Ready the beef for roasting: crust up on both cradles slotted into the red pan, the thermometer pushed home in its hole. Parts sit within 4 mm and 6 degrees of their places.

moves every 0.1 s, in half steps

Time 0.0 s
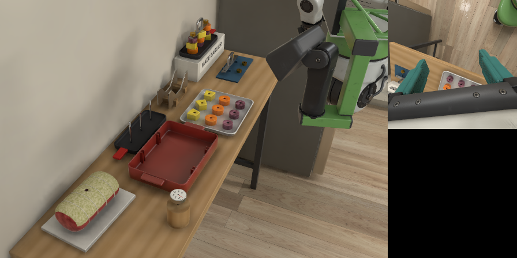C538 R612677589523595523505523403094e665619527

hold
B503498500
B509494500
B517488500
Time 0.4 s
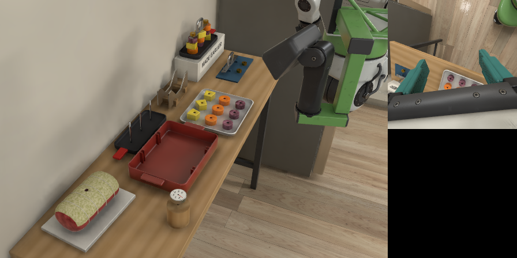C538 R609677592523595523505523403094e663619528

B525482500
B531477500
B536474500
B539472500
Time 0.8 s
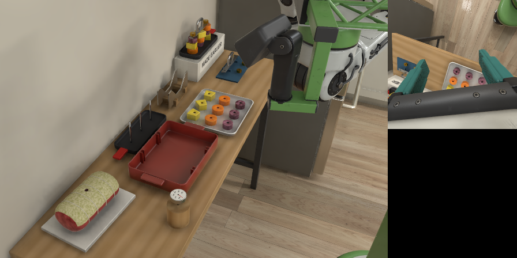C538 R596677604523595523505523403094e651619540

B540471500
B538472499
B534475499
B529479500
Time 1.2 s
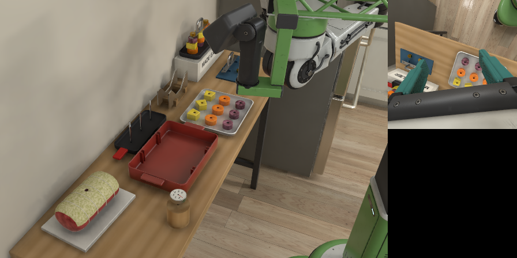C538 R582677617523595523505523403094e636619554

B523484500
B515490500
hold
hold
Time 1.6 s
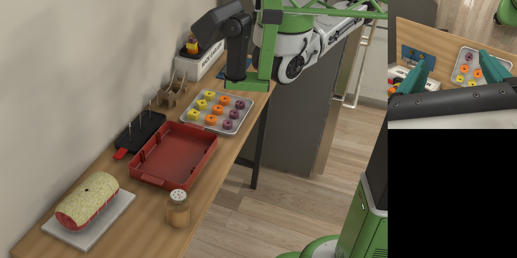C538 R577677621523595523505523403094e630619559

hold
hold
hold
R493502502500498500460 B500500500
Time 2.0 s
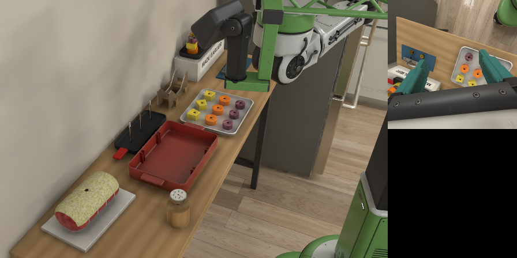C538 R577677622523595523505523403094e630619559

R459520513499484496460
R421538524498470493460
R403546527499464491500
R404546525501462492460
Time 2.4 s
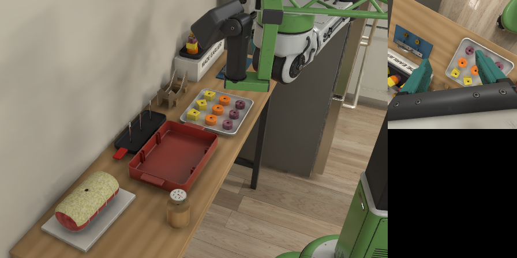C538 R561685627522594527527521406077e621622568

R406548523501462492460
R405550521499462491460
R403552520499462491466
R403550522501462492500
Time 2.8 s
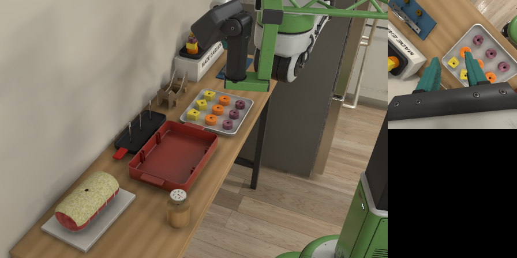C538 R541696632520592532553517417041e606627580

R401550526501464492500
R401550528499464491500
R398548529501462492500
R397550526501462492500
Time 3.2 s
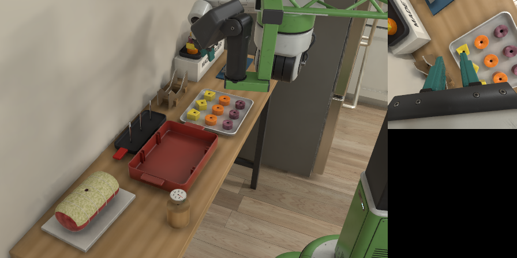C538 R519707638517591537574513434030e587632587

R397548526501462492500
R397548524499462491500
R406550523500466494500
R418554519500470494500
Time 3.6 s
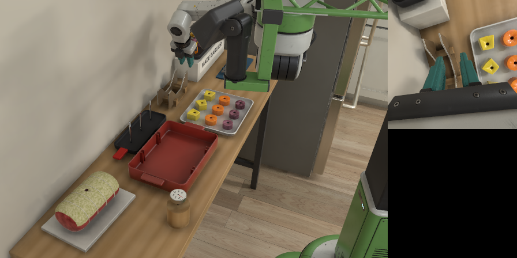C538 R499718643513591540589507456030e567639591

R442558513501478496500
R465558509501486498500
R485538505
hold
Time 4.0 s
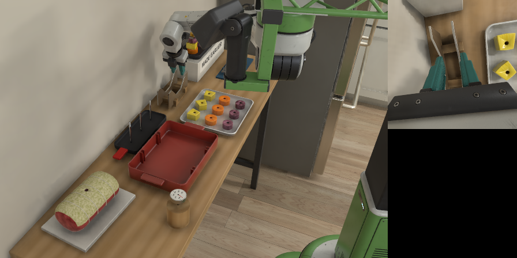C538 R492727645511591541593505464030e557646590

hold
hold
hold
R506538494
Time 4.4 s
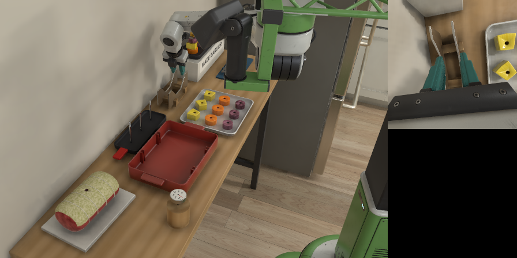C538 R492728645510590541593506464030e557646590

R510576489
R508598490
R506594496
R505576498
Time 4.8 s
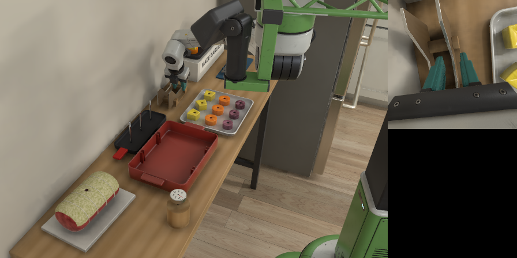C538 R494748643511591541593505464030e555656588

R503548499
R500522500
R500508500
hold
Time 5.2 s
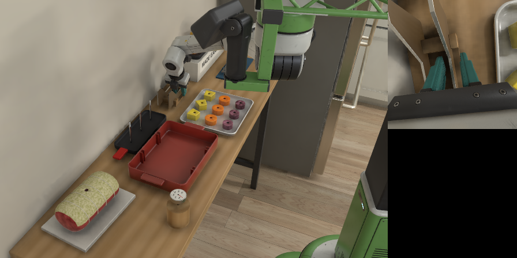C538 R494752643511590541593505464030e553660586

R500498500500500500470
R500498500
hold
hold
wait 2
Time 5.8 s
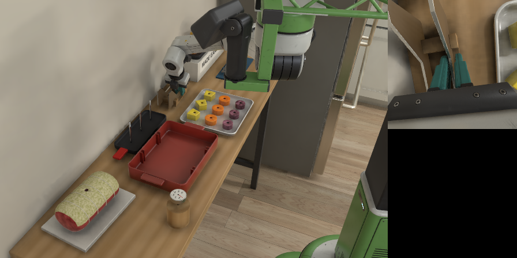C538 R494752643511590541593505464009e553660586

hold
hold
hold
hold
R503478499
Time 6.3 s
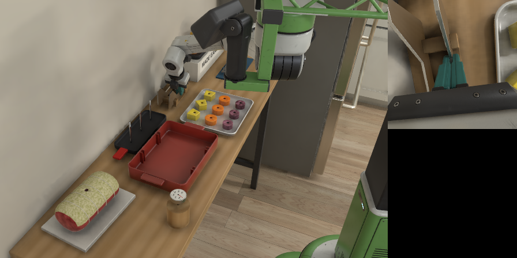C538 R494752643511590541593505464005e553660586

R505452498
R507424498
R507410498
R504402501
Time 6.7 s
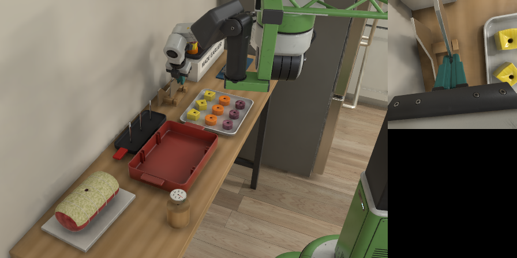C538 R495736643510590541593506464005e559652589

R502406501
R500440500
hold
R500498500
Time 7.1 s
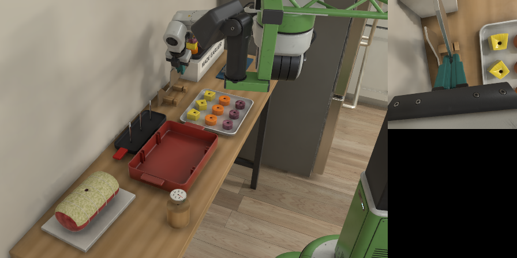C538 R495726643511591541593505464005e561644590

hold
hold
R494500457501484498500
R490502416499468497500
R490500399499462497500
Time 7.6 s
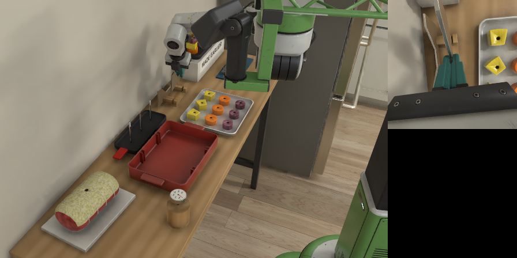C538 R494726634507590543597505475005e565643590

R492502399499464497500
R490500399499464497500
R490500399497464497500
R486498399497462497500
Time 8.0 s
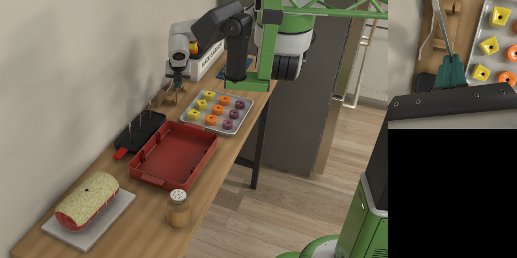C538 R491726613497591542600503501005e570641590

R484498396496462499500
R487498395496464499500
R489498396499464497500
R488500398499462497500
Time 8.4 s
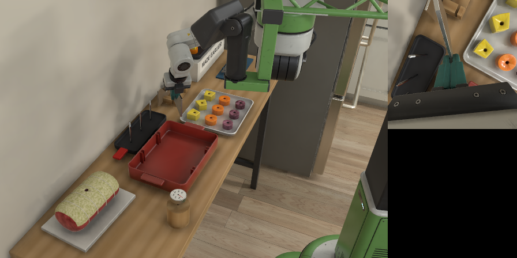C538 R488726591487591539596502528005e569639591

R488500398499462497500
R490502399497464497500
R489504396499464497500
R490502394499464497500
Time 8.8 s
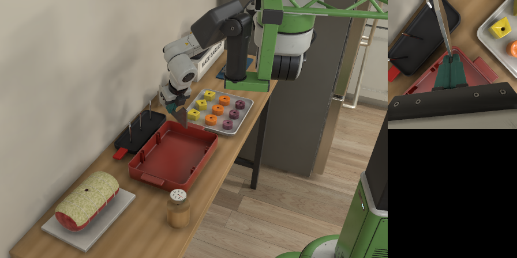C538 R485727570479592533585500553005e563640591

R491498395499462497500
R493498397497462497500
R491500397497464497500
R490502394499464497500
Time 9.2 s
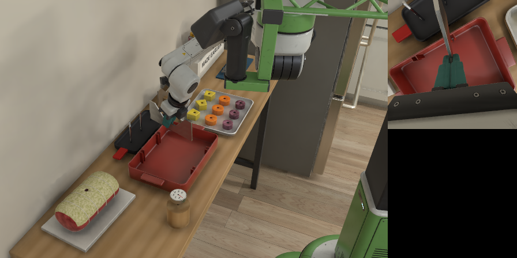C538 R483727547472593525567500574005e551643590

R489502396498464499500
R492506406498468499500e430516483
R495514421499472497500
R496530447499480497500
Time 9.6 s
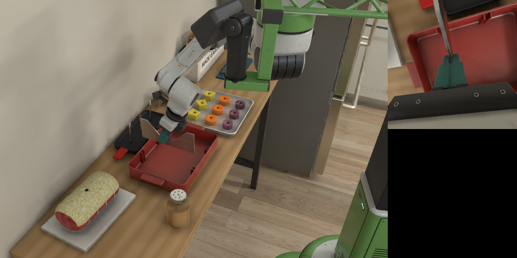C538 R481729528468593518547499588005e536647587

R496540471498488499500
R498528487
hold
hold
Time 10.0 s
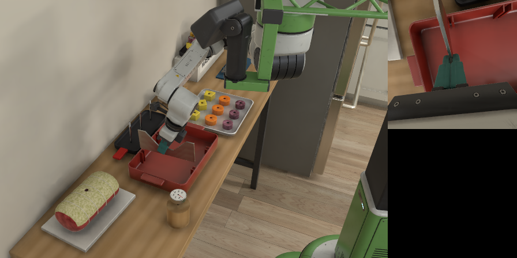C538 R480734524468593515543500591005e534652585

hold
hold
R501516504
R501532509
R502532507
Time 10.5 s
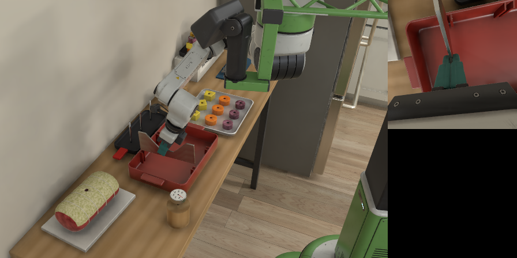C538 R480738525468593515543500590005e535653585

R499522502
R496514501
R494510504502500501500
R496510505503500503500
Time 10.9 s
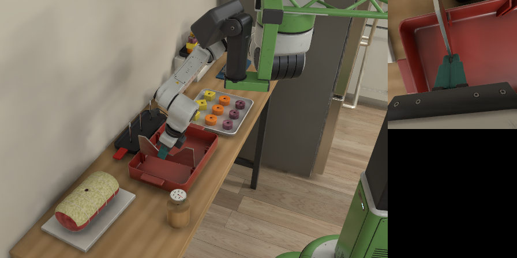C538 R480742525468593516543500591005e535656584

R497514503504500508500
R497522503503500510500
R499532502504500508500
R501538503502502505500e501526492
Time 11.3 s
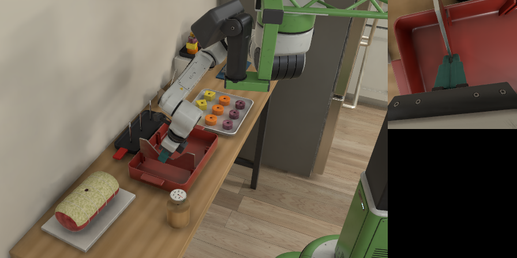C538 R480746525463591518542500591005e536660583

R501538503
R499530502
R499522502
R500512500
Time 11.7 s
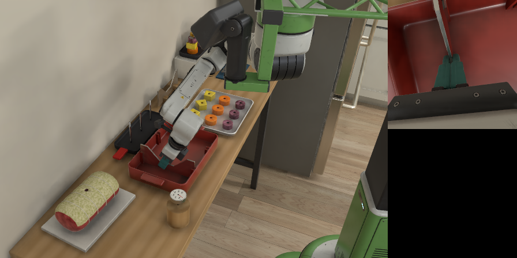C538 R480753525462591518543500590005e536664582

hold
hold
R499506502500500500523
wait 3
R500506500
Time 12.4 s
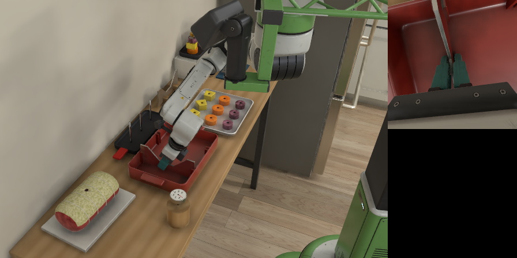C538 R480754525462591518543500590016e536664582

hold
hold
hold
R501472498
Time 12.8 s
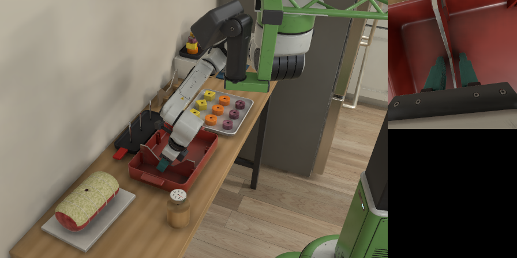C538 R480754525462591518543500590028e536665582

R501428496
R500402506500504500500
R499408527500510500505e511436521
R498432557500518500500e530440522
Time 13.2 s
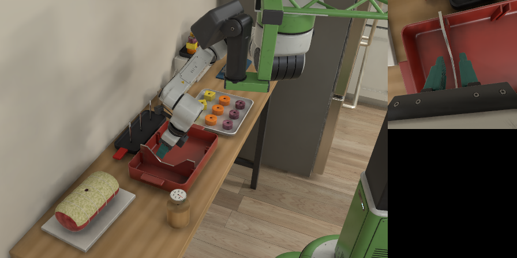C538 R480737527462591519546500589028e538654585

R500458587499528502500e558452523
R499476608499536502500e569464521
R500486617499538502500e565470513
R501488615499538502497
